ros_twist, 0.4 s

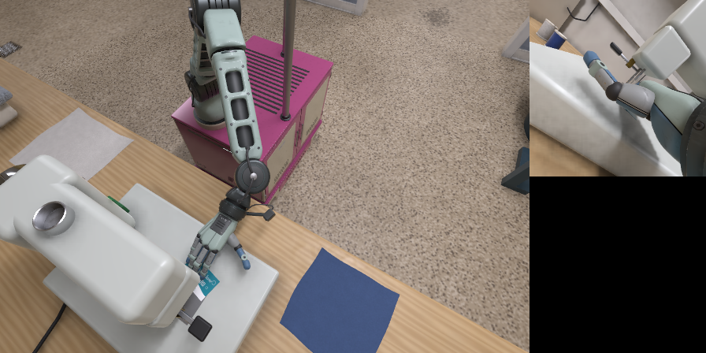R 828 435 35, 54 -1 -84, 84 -1 54, 28, tips 93 44 47, 18 85 105, 4 84 105, -11 84 102, -24 84 88. Camera 871 627 667, -41 -29 -87, -53 85 -3

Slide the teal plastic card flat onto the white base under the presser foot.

twist: {linear: {x: 0.003, y: 0.000, z: 0.002}, angular: {x: 0.00, y: 0.00, z: 0.00}}
gripper: {position: 0.022}
thumb: {thumb_x: 0.000, thumb_y: 0.000, thumb_z: 0.000}
index: {index_x: -0.003, index_y: -0.012, index_z: 0.004}
middle: {middle_x: -0.005, middle_y: -0.004, middle_z: 0.004}
ring: {ring_x: 0.000, ring_y: 0.000, ring_z: 0.000}
little: {little_x: 0.000, little_y: 0.000, little_z: 0.000}
